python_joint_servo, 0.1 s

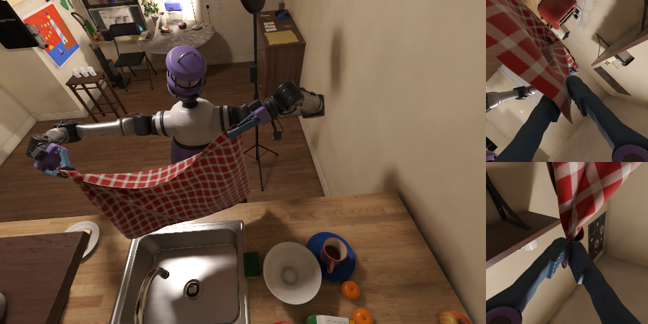R joints 128 76 -97 104 -29 27 164, 515 -286 526, 64 76 11, -74 57 36, 1. L joints 135 64 -89 98 146 -60 -57, 432 206 540, 36 -88 -31, 83 14 54, 2. Torso joints 264. Camera 925 241 1004, -63 -1 -78, 6 100 -6
right.servo_j([2.239, 1.323, -1.685, 1.807, -0.513, 0.471, 2.859])
right.gripper.move(0.001)
left.servo_j([2.359, 1.122, -1.560, 1.702, 2.556, -1.045, -1.000])
left.gripper.move(0.002)
torso.move(0.264)

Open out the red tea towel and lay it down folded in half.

right.servo_j([2.147, 1.346, -1.643, 1.839, -0.297, 0.386, 2.924])
right.gripper.move(0.000)
left.gripper.move(0.000)
